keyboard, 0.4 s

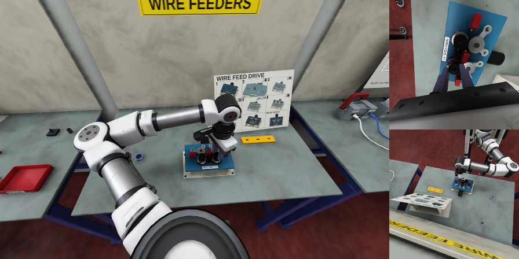R 91 484 326, 0 100 -1, -49 0 87, 26. Base. Head -4 47. Camera 596, 0 73 69, 100 0 0

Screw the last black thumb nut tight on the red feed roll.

> e4 x9
